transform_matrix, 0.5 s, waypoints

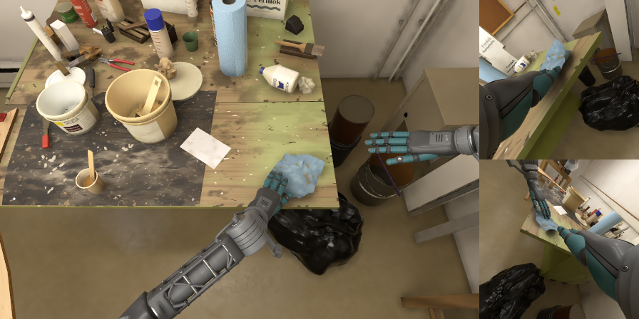R 540 -179 897, 11 6 -99, 29 95 9, 30, tips 55 104 75, 27 144 97, 5 154 102, -18 145 98. L 448 183 774, 17 3 -99, -87 48 -13, 29, tips 56 -104 74, 26 -143 97, 3 -154 102, -18 -145 97. Base. Camera 193 232 1587, 46 4 -89, 1 -100 -4
right matrix: -0.951 0.290 0.109 0.540 0.298 0.952 0.064 -0.179 -0.086 0.094 -0.992 0.897; gripper: 0.030; thumb: 0.055 0.104 0.075; index: 0.027 0.144 0.097; middle: 0.005 0.154 0.102; ring: -0.018 0.145 0.098
left matrix: -0.471 -0.866 0.167 0.448 -0.876 0.482 0.032 0.183 -0.109 -0.132 -0.985 0.774; gripper: 0.029; thumb: 0.056 -0.104 0.074; index: 0.026 -0.143 0.097; middle: 0.003 -0.154 0.102; ring: -0.018 -0.145 0.097
base: 0.000 0.000 0.000

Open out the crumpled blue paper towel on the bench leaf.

right matrix: -0.951 0.290 0.109 0.540 0.298 0.953 0.063 -0.180 -0.085 0.092 -0.992 0.897; index: 0.027 0.144 0.096
left matrix: -0.757 -0.640 0.132 0.483 -0.646 0.763 -0.006 0.185 -0.097 -0.090 -0.991 0.767; gripper: 0.014; index: 0.029 -0.139 0.102; middle: 0.006 -0.147 0.109
